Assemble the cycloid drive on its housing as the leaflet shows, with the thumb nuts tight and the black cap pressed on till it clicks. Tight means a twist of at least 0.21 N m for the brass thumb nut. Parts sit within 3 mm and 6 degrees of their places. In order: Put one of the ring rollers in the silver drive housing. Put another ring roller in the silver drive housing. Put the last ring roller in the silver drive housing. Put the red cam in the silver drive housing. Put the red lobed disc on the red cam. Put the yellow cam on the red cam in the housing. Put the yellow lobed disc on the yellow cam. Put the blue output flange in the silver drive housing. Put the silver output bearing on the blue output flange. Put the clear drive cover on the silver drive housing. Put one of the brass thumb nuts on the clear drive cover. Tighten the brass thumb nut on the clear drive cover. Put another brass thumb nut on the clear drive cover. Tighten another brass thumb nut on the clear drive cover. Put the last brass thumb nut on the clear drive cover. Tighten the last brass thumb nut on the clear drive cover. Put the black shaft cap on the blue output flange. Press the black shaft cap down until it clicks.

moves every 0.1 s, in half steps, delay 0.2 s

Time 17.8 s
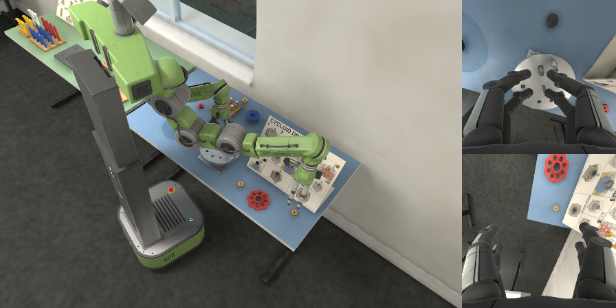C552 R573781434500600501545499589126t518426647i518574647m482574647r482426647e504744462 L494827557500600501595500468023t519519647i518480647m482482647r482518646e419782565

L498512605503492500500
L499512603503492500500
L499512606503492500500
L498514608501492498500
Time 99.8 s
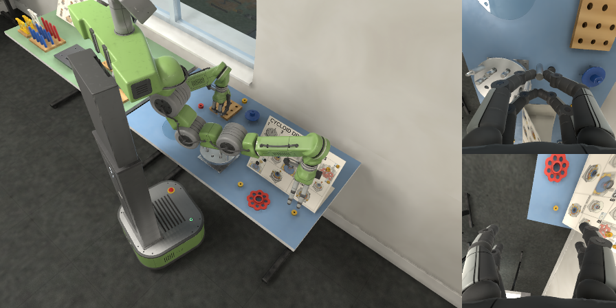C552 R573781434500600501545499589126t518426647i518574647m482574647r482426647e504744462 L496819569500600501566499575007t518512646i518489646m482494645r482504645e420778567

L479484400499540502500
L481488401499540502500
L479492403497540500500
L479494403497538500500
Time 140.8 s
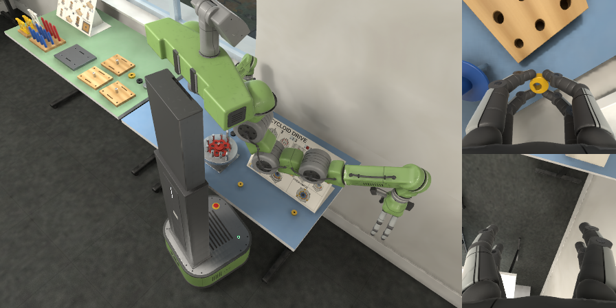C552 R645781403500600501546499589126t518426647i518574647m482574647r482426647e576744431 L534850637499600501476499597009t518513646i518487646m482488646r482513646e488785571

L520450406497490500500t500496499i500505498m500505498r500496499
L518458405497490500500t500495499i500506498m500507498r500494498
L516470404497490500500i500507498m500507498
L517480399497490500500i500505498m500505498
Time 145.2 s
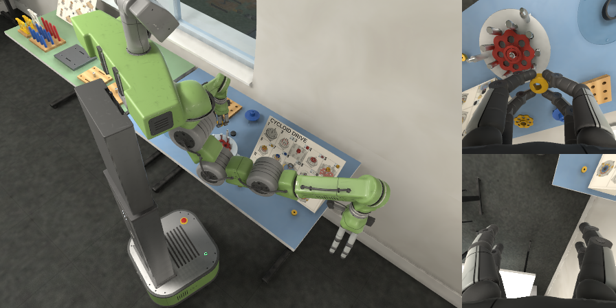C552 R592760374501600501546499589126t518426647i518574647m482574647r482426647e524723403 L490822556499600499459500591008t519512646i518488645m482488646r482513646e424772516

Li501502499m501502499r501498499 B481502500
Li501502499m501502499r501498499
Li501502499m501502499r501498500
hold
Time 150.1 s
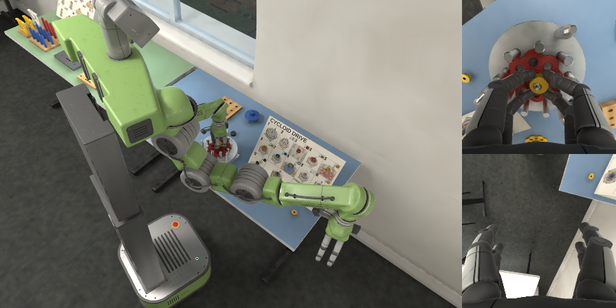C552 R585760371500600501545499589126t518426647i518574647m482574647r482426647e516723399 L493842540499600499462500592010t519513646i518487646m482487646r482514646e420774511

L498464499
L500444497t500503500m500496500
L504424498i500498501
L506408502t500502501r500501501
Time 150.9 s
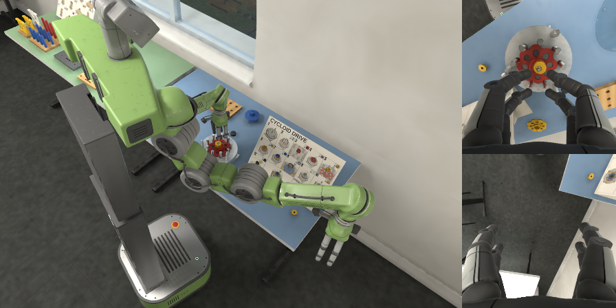C552 R585760371500600501545499589126t518426647i518574647m482574647r482426647e516723399 L495816540500600499462500592023t519520647i518481646m482480646r482520647e424770512

L528408503
L523414502
L516440502
L512468501
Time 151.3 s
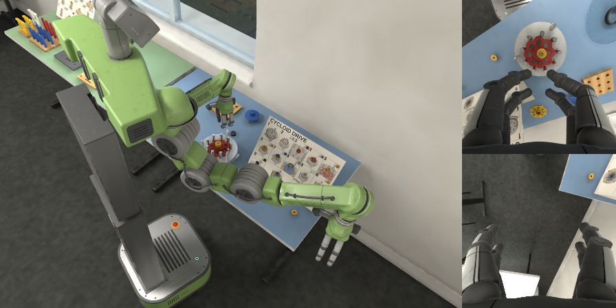C552 R585760371500600501545499589126t518426647i518574647m482574647r482426647e516723399 L501799541499600499462500592023t519520647i518480646m482480646r482520647e432760515

L504490501
hold
hold
hold
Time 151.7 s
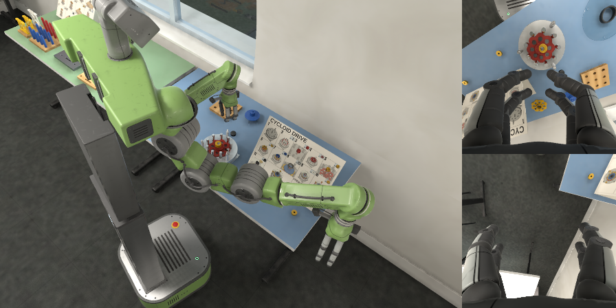C552 R585760371500600501545499589126t518426647i518574647m482574647r482426647e515723399 L503793541499600499462500592023t519520647i518480646m482480646r482520647e434757516

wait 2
Le492482497
Le492482497
Le492482497
Le492482497
L496498499
hold
B502500500
B508499500
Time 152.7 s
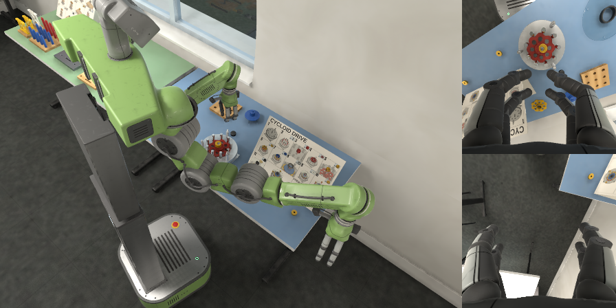C552 R585760371500600501545499589126t518426647i518574647m482574647r482426647e515723399 L503793541499600499462500592023t519520647i518480646m482480646r482520647e434757516

B517497500
B525496500
B533495500
B539494500
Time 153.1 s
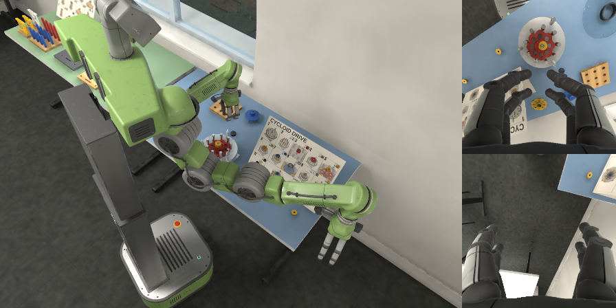C552 R589759373501600501545498589126t518426647i518574647m482574647r482426647e521723402 L508792543499600499462500592023t519520647i518480646m482480646r482520647e440757518

B545493500
B549493500
B552492500
B554492500
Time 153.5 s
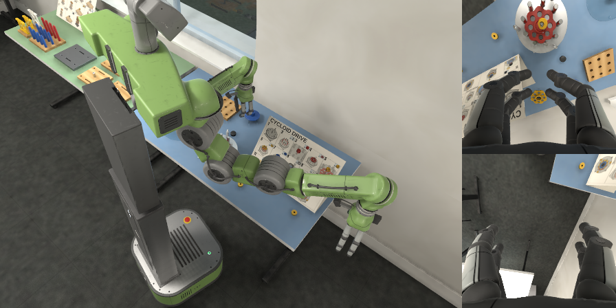C552 R608760381500600501545499589126t518426647i518574647m482574647r482426647e538723410 L526793551499600499462500592023t519520647i518480646m482480646r482520647e457757526

B555492500
B555492500
B554492500
B551492500
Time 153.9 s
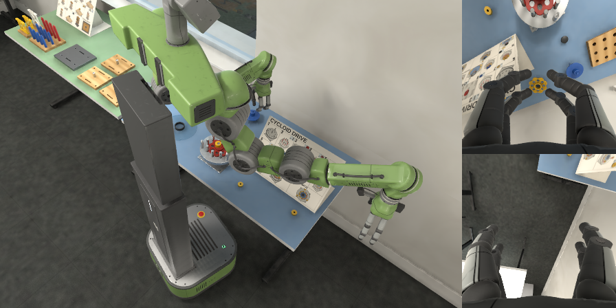C552 R631760393500600501545499589126t518426647i518574647m482574647r482426647e559723420 L550793563499600499462500592023t519520647i518480646m482480646r482520647e478757536

B547493500
B542494500
B536495500
B529495500
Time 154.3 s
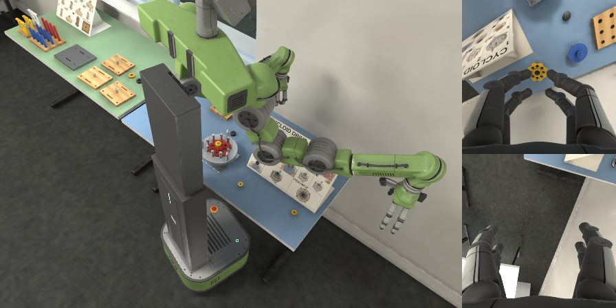C552 R648760400500600501545499589126t518426647i518574647m482574647r482426647e578723429 L566793570499600499462500592023t519520647i518480646m482480646r482520647e496757545

B521496500
B513498500
B506500500
hold
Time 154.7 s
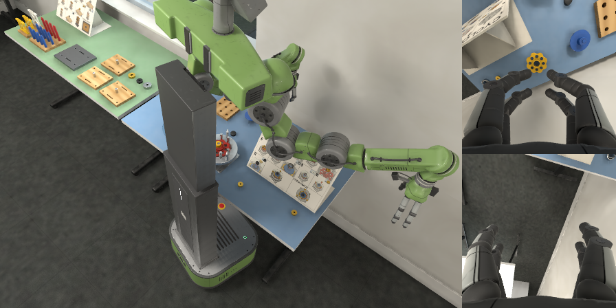C552 R657760404500600501545499589126t518426647i518574647m482574647r482426647e586723432 L575793574499600499462500592023t519520647i518480646m482480646r482520647e505757549

hold
hold
hold
hold
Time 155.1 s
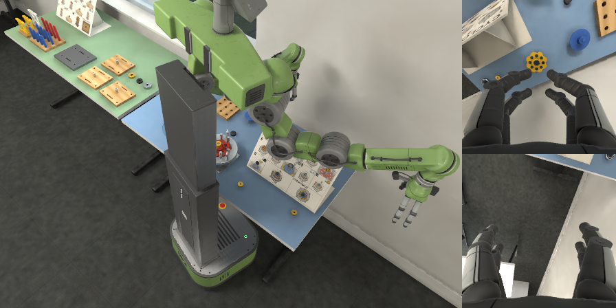C552 R656760404500600501545499589126t518426647i518574647m482574647r482426647e587723433 L574792575499600499462500592023t519520647i518480646m482480646r482520647e506757550

hold
hold
hold
hold
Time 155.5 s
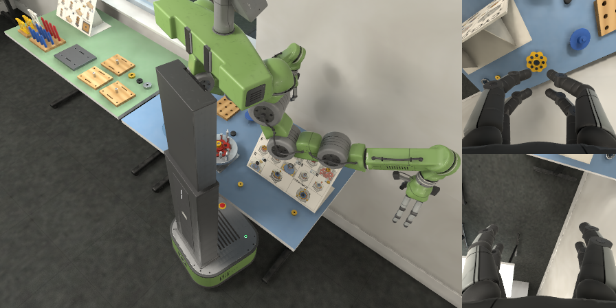C552 R657760405500600501545499589126t518426647i518574647m482574647r482426647e587723433 L575793575499600499462500592023t519520647i518480646m482480646r482520647e506757550

L500520500t500506500i500494501m500494501r500506500
L506546502t500510500i500490501m500490501r500510500e503522500
L512576501i500491500m500491500
L514596501e498534496
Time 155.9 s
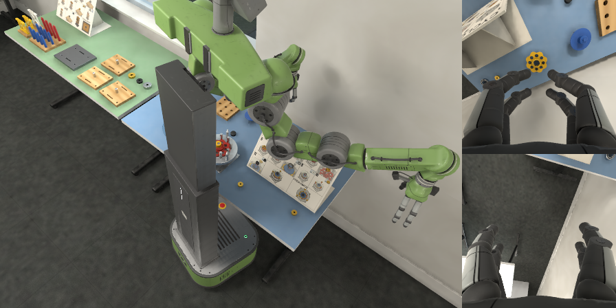C552 R656760404500600501545499589126t518426647i518574647m482574647r482426647e587723433 L576799575499600499462500592037t519527647i518474647m482474647r482526647e506759550

L516604499
L517602497
L514600498
L512604501
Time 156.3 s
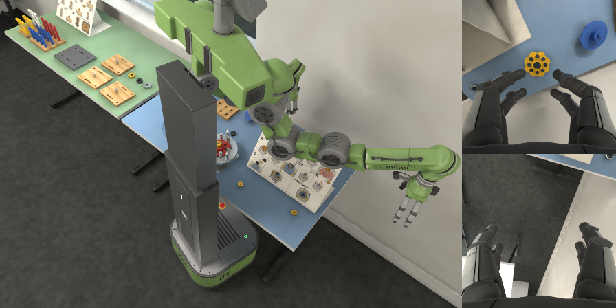C552 R656760405500600501545499589126t518426647i518574647m482574647r482426647e587723433 L580819575498600499462500592043t519530647i518470647m482471646r482529647e507766549

L515602503500498497500
L519598504
L515594503
L507588500
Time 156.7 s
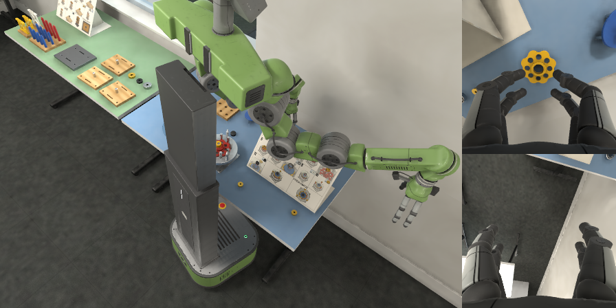C552 R656760405500600501545499589126t518426647i518574647m482574647r482426647e587723433 L583840575498600499461500592043t519530647i518470647m482470646r482529647e510768550

L501570498
L498548496
L495524496
hold
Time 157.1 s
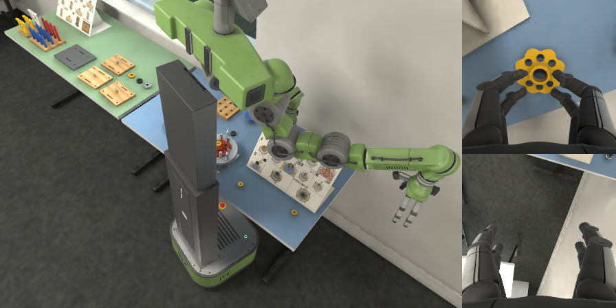C552 R656760405500600501545499589126t518426647i518574647m482574647r482426647e587723433 L585856575498600499461500592043t519530647i518470647m482470646r482529647e514768551

L497498500501500498500
hold
L499502502
L499512504
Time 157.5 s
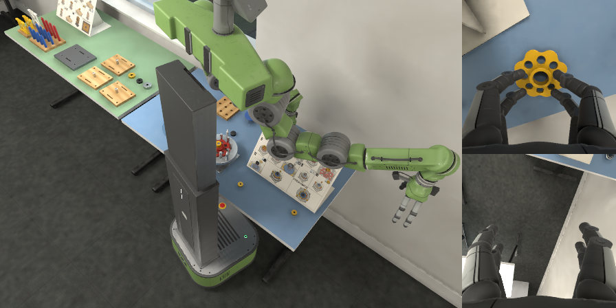C552 R656760405500600501545499589126t518426647i518574647m482574647r482426647e587723433 L585856574499600499461500592043t519530647i518470647m482470646r482529647e514768551

L499522509
L500528507
L499528502
L497520500
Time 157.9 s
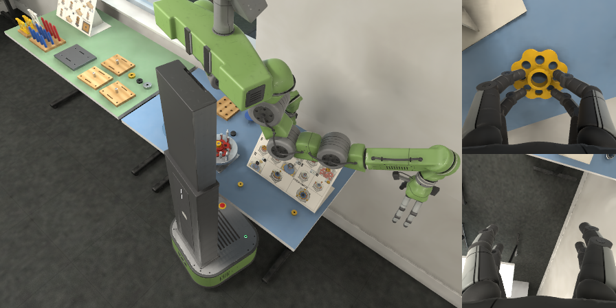C552 R656760405500600501545499589126t518426647i518574647m482574647r482426647e587723433 L585862576499600499461500592043t519530647i518470647m482470646r482529647e517767552

L497510498
Lr500501500
L496504499
hold
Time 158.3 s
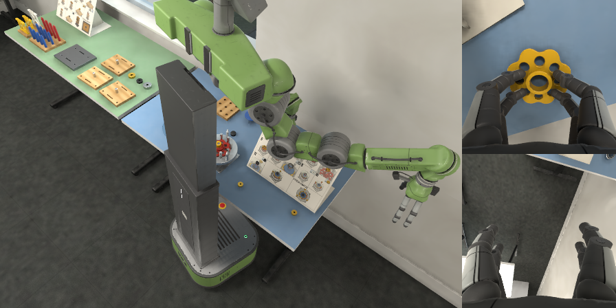C552 R656760404500600501545499589126t518426647i518574647m482574647r482426647e587723433 L585863575499600500461500592043t519530647i518471646m482471646r482530646e518766553

Lm500499501
Lt500497500i500502501m500502501r500498501
Lt500495500i500504500m500504500r500492500
Lt500495500i500505500m500505500r500490500
Lt500495500i500505500m500505500r500495500
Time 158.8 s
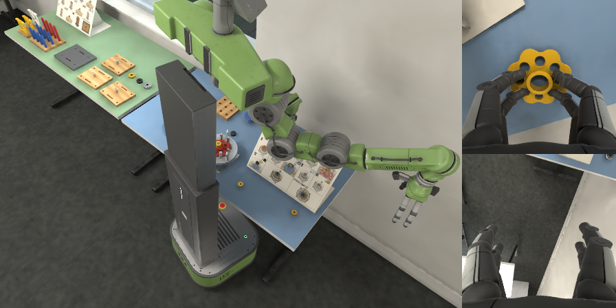C552 R656760404500600501545499589126t518426647i518574647m482574647r482426647e587723433 L585863575499600499461500592039t519527647i518472647m482472647r482529647e518766553

Lt500495500i500505500m500505500r500495500
Lt499500500i500505500m500505500
Lt500495499i500506499m500505499r500494499
Lt500486495i500519493m500517494r500482493
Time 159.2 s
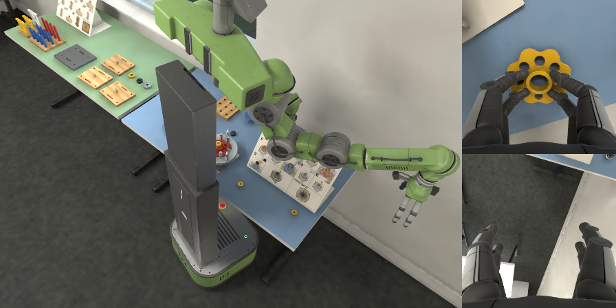C552 R656760405500600501545499589126t518426647i518574647m482574647r482426647e587723433 L585863576499600499461500592032t518524647i518476647m482477647r482523647e518766553

Lt500478491i500529488m500527488r500471487
Lt500480492i500526489m500524490r500474489
L496498499t500483494i500524491m500521492r500477491
L497492498i500523491r500478491
L497482498t499485494m500520492
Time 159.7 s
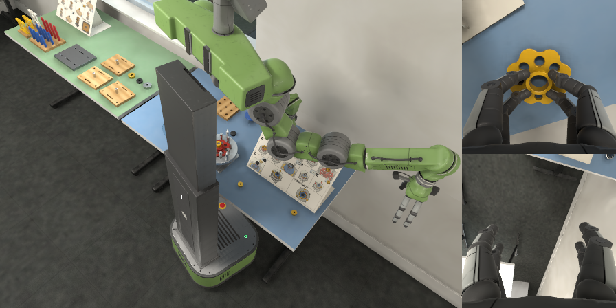C552 R656760405500600501545499589126t518426647i518574647m482574647r482426647e587723433 L585864576499600499461500592027t519521646i518478646m482480645r482520645e518766553

L497470498t499485495i500522492m500519493r500479492
L495452494t499486495i500521492r500480492
L496432492m500518493
L495414484i500520493r500481493
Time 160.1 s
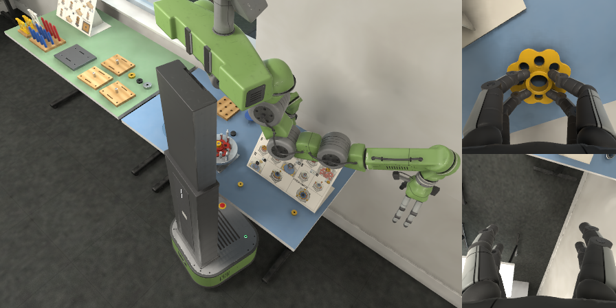C552 R656760405500600501545499589126t518426647i518574647m482574647r482426647e587723433 L585859575499600499461500592027t519521646i518478646m482480645r482520645e514768551

L495400476500498500500
L495392476
L496394478499498502500m500517494
L496394475
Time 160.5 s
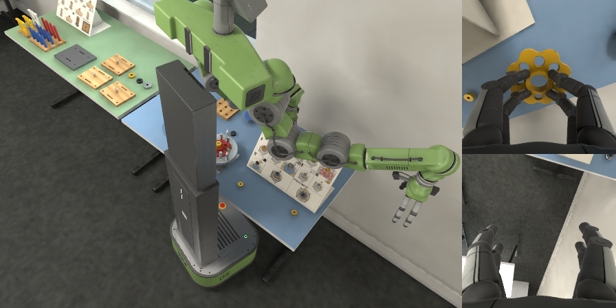C552 R656760405500600501545499589126t518426647i518574647m482574647r482426647e587723433 L584840571500600500460500592027t519521646i518478646m482480645r482520645e508769548

L494394474499498502500t499487495
L492392474499498502500
L490392476
L490392476499498502500
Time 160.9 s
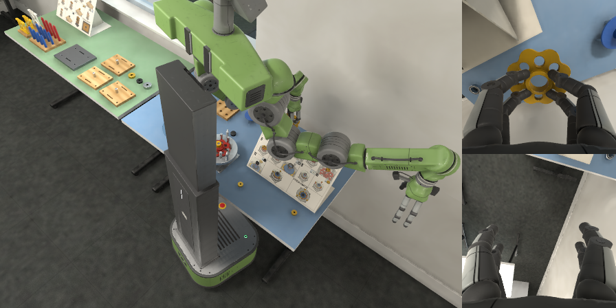C552 R656760405500600501545499589126t518426647i518574647m482574647r482426647e587723433 L583818566500600500459500591027t519521646i518478646m482480645r482520645e507766546

L493394475
L495404479500498503500
L495418484
L495436486499498502500
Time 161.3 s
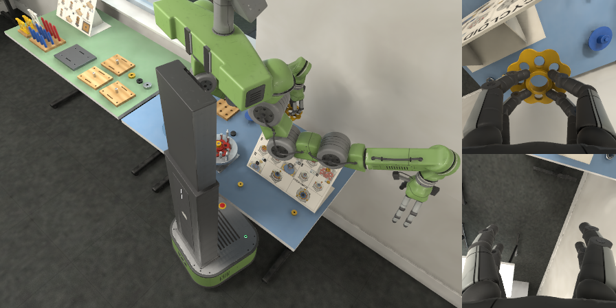C552 R656760405500600501545499589126t518426647i518574647m482574647r482426647e587723433 L582796561500600499458501591027t519521646i518478646m482480645r482520645e509757545

L495452486
L494474488499500502500
L493494493
hold
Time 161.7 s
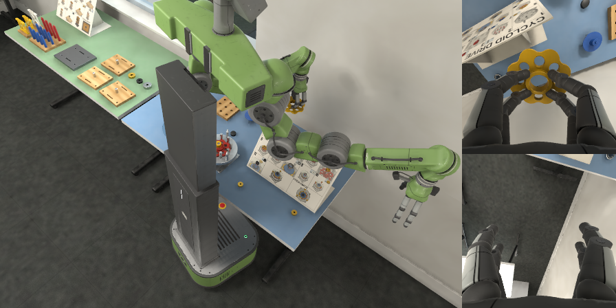C552 R656760405500600501545499589126t518426647i518574647m482574647r482426647e587723433 L581784557499600499457500590027t519521646i518478646m482480645r482520645e509748544

hold
hold
Le501490498
B495503500
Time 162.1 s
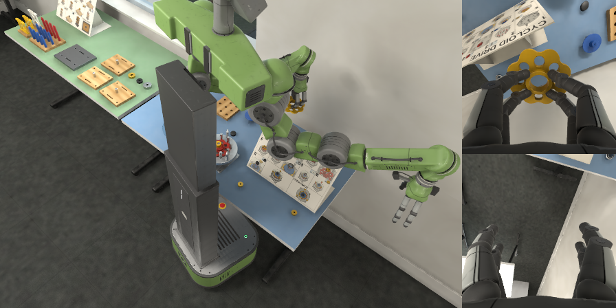C552 R656760405500600501545499589126t518426647i518574647m482574647r482426647e587723433 L581784557499600499457500590027t519521646i518478646m482480645r482520645e509748544

B487509500
L493498500 B477516500
B468521500
B460526500
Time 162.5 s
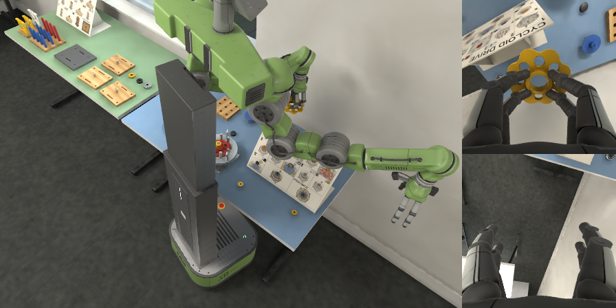C552 R654761405500600501545499589126t518426647i518574647m482574647r482426647e580723433 L578785557498600499457500590027t519521646i518478646m482480645r482520645e502747544

B453531500
B448535500
B446537500
B444538500
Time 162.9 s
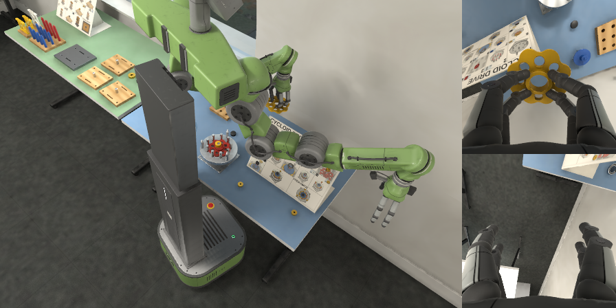C552 R627760404500600501545499589126t518426647i518574647m482574647r482426647e557723433 L552784557499600499457500590027t519521646i518478646m482480645r482520645e479747544

B444537499
B445536499
B449534500
B454531500
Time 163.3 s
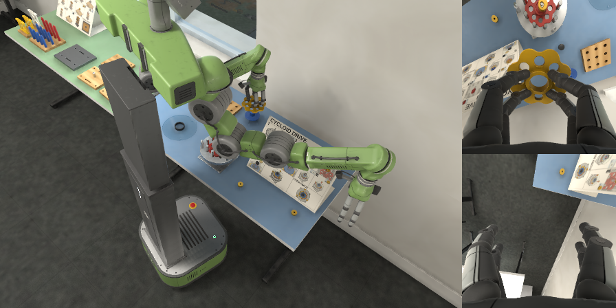C552 R599760404500600501546499589126t518426647i518574647m482574647r482426647e529723433 L524784557499600499457500590027t519521646i518478646m482480645r482520645e451747544

L500500500 B461526500
B468521500
B477515500
B487509500
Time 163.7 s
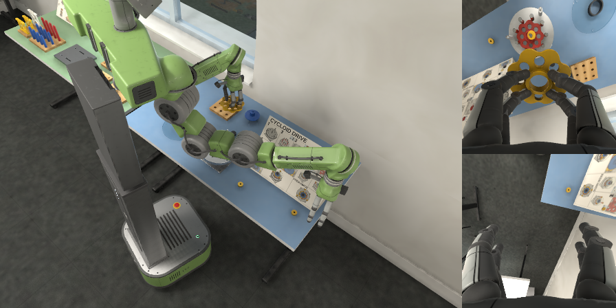C552 R577759404501600501546499589126t518426647i518574647m482574647r482426647e509723433 L502784556500600499457501590027t519521646i518478646m482480645r482520645e431747544

hold
hold
hold
hold
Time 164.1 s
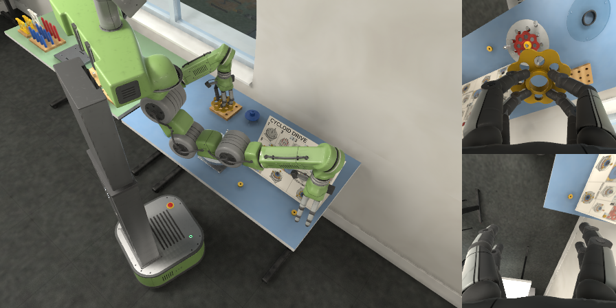C552 R573759404501600501546499589126t518426647i518574647m482574647r482426647e505723433 L499784556499600499457501590027t519521646i518478646m482480645r482520645e427747544

R492494501
hold
Le503488500
hold
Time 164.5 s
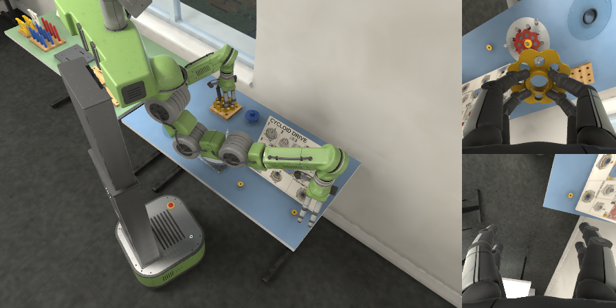C552 R575760404500600501545499589126t518426647i518574647m482574647r482426647e505723433 L500784556499600499457500590027t519521646i518478646m482480645r482520645e427747544

Li501520492m501517494r501481493
Li501520492m501517494r501481493
Li501520492m501517494r501481493
L494510495i501520492m501517494r501481493
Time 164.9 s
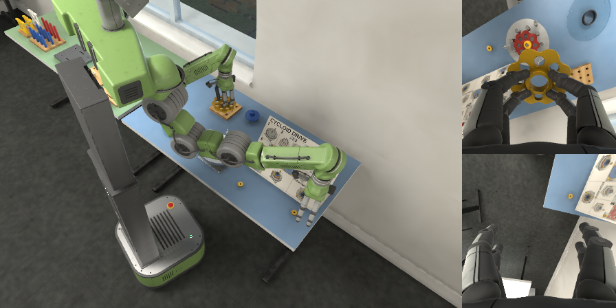C552 R574760404500600501546499589126t518426647i518574647m482574647r482426647e505723433 L499784556499600499457500590027t519521646i518478646m482480645r482520645e427746544

L490524490i501520492m501517494r501481493e494514495
L487542481i501520493m501517494r501481493e484518491
Re503498500 L485560472500498500500i501520493m501517494r501481493e478528489
L485578467500496500500i501520492m501517494r501481493
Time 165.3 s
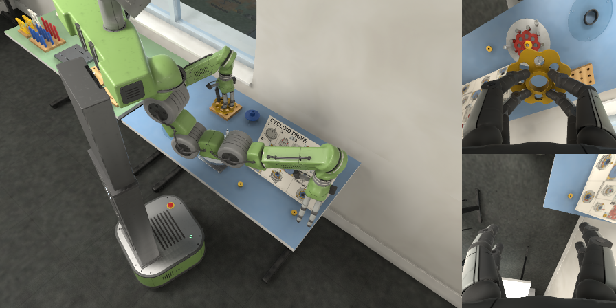C552 R574760404500600501546499589126t518426647i518574647m482574647r482426647e505723433 L499789554499600499457500590027t519521646i518478646m482480645r482520645e425749543

L482588463i501520492m501517494r501481493
L482592463498498499500i501520492m501517494r501481493
L482594463498496499500i501520493m501517494r501481493
L483590468i501520493m502517494r501481493
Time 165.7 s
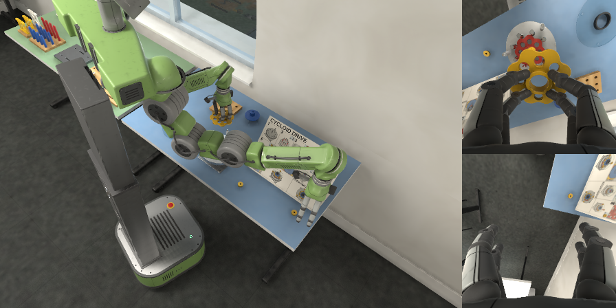C552 R574760404500600501546499589126t518426647i518574647m482574647r482426647e505722433 L496805547498600499456500590026t519521646i518478645m482480645r482520645e419759540

L484582474501498498500i502520493m502517494r502481493
L488570482i502520493m502517494r502481493
L493562493i502520492m502517494r502481493
L497548498i502520492m502517494r502481493
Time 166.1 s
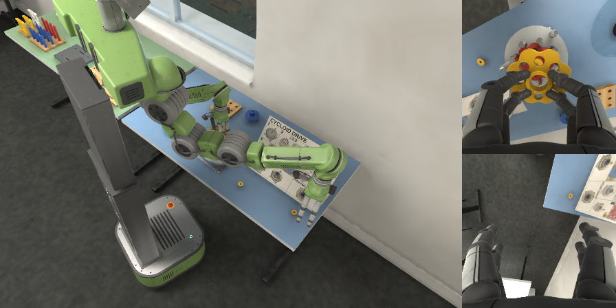C552 R574760404500600501546499589126t518426647i518574647m482574647r482426647e505722433 L493824541498600499454500589026t519521646i518478646m482480645r482520645e415766539

L499534502i502520493m502517494r502481493
L499518502i502520493m502517494r502481493
Li502520493m502517494r502481493
Li502520493m502517494r502481493
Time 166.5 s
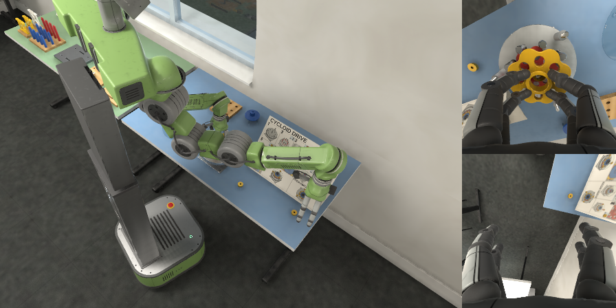C552 R574760404500600501546499589126t518426647i518574647m482574647r482426647e505722433 L493834541498600499454500589026t519521646i518478646m482480645r482520645e415768539

Li502520493m502517494r502482493
L497498500498498499500i502520492m502517494r502482493
L496500499498498496500i502520492m502517494r502482493
L493504500498500496500i502521492m502517494r502481493
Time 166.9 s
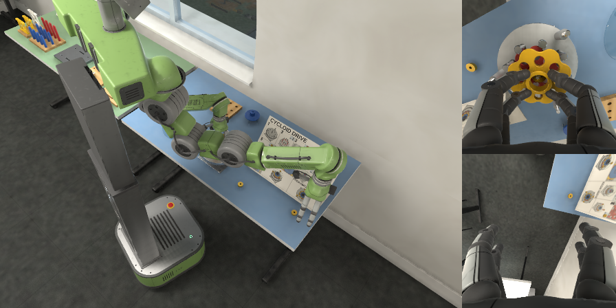C552 R574760404500600501546499589126t518426647i518574647m482574647r482426647e505722433 L493834540499600499453501588026t519521646i518478646m482480645r482520645e415768539

L492516501i502521492m502517494r502481493
L494528501498500499500i502520493m502517494r502481493
L497528500i502520493m502517494r502481493
L497524500i502521492m502517494r502481493
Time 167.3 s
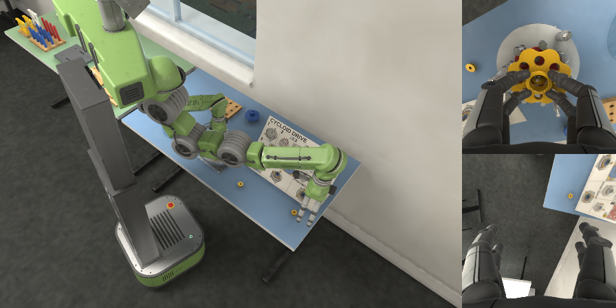C552 R574760404500600501546499589126t518426647i518574647m482574647r482426647e505722433 L493838540501600498453502588026t519521646i518478646m482480645r482520645e413769539

L497514500i502521492m502517494r502481493
Li502521492m502517494r502482493
Li502521492m502517494r502482493
Li502520492m502517494r502482493
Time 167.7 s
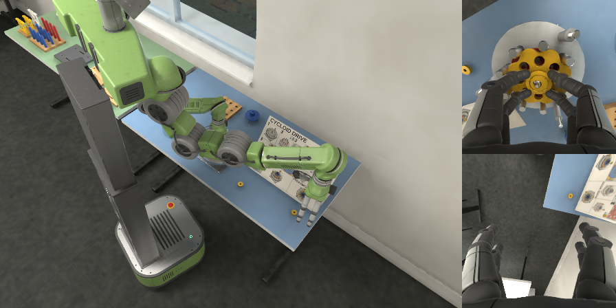C552 R574760404500600501546499589126t518426647i518574647m482574647r482426647e505722433 L493841540501600498453503588026t519521646i518478646m482480645r482520645e413770539

Li502520492m502517494r502481493
Lt499490497i502517494m502514495r502485495
Lt500496499i501507498m501505498r501494498
Lt500501500i500499500m500499500r500501500
Lt500501500i500499500m500499500r500501500
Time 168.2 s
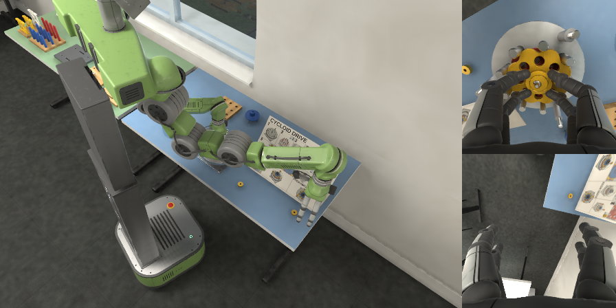C552 R574760404500600501546499589126t518426647i518574647m482574647r482426647e505722433 L492841540501600498453503588027t519521646i518478646m482480645r482520646e413770539

L496498499t500502500i500499500m500498500r500501500
L496490499t500502500i500498500m500498500r500502500
L497476500t500502500i500498500m500498500r500502500
L498452503m500498500
